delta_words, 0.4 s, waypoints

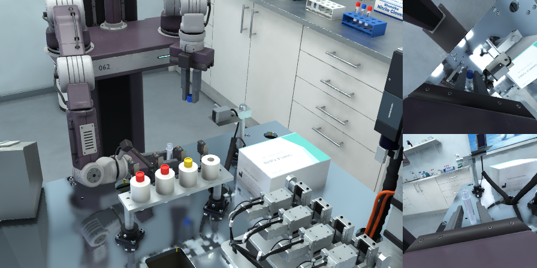R -60 794 1167, 79 20 58, 60 1 -80, 38. L -9 609 1206, 0 100 0, 88 0 -48, 19. Camera 840, 2 52 86, 100 -3 0

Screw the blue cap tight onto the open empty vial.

R right 0 close 38 L left 6 down 4 near 5 close 19
